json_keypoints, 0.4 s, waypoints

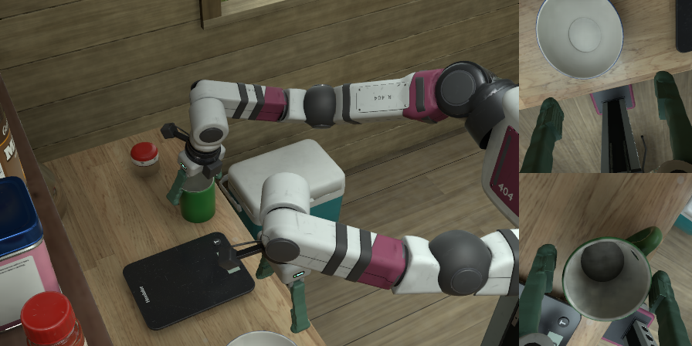R 501 -490 991, 8 -28 -96, -96 -27 0, 100. L 522 -81 1105, 0 0 -100, 0 -100 0, 100. Camera 848 470 1962, -34 -65 -68, -89 46 0
{"right": {"points": [491.3, -456.3, 1105.8, 558.6, -474.1, 991.1, 442.9, -505.9, 991.0]}, "left": {"points": [522.0, -81.3, 1225.3, 521.6, -141.3, 1105.3, 521.7, -21.3, 1105.2]}}

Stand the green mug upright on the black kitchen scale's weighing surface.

{"right": {"points": [491.8, -455.4, 1105.2, 542.3, -478.7, 990.5, 459.4, -501.5, 990.8]}, "left": {"points": [521.7, -81.1, 1225.3, 521.4, -141.2, 1105.4, 521.4, -21.2, 1105.3]}}
